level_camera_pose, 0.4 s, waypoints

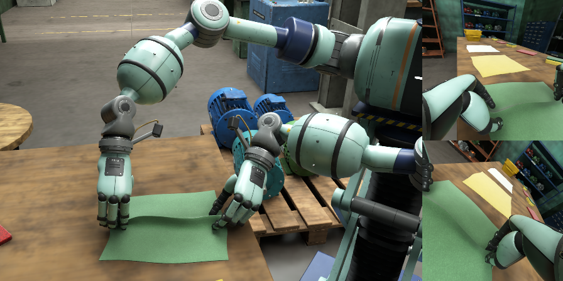R -179 505 606, -11 99 -3, 13 -2 -99, 0, tips 15 37 125, 22 51 126, 3 48 125, -12 47 122. L 12 508 621, -61 79 -8, -9 3 100, 11, tips 18 -28 124, 16 -66 125, 6 -44 74, -10 -40 66. Camera 521, 0 47 88, 100 0 0
R455626401489599497513498401000t500500500i500500500m500500500r500500500 L503627405439579492491503600011t500500500i500500500m500500500r500500500

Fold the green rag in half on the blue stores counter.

R455627402489599497513498401000t500513496i498491497m501497499r500501500 L503628405440579492491504600000t499482494i502518494m500500495r500500496
